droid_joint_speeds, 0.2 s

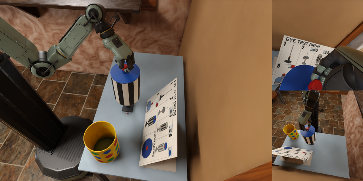R joints -35 14 116 -34 -107 46, 543 205 1131, 1 1 -100, 88 -47 0, 21, tips 20 33 149, 31 73 150, 9 75 150, -13 52 67. Torso joints 842. Camera 760 -339 1715, -17 57 -80, 96 27 -1

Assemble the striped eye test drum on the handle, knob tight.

[-0.08, 0.12, -0.17, -0.25, -0.24, 0.44, 0.94, 0.000, 0.000, 0.000, 0.000, 0.000, 0.000, 0.000, 0.000, 0.000, 0.000, 0.000, 0.000, 0.000]
